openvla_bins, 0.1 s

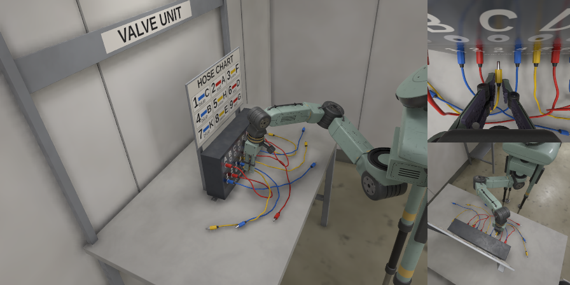R 156 101 1327, -5 78 62, 50 -52 69, 14. Base. Camera 934, -11 -83 -54

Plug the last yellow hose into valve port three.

127 132 132 128 128 128 1 128 128 128
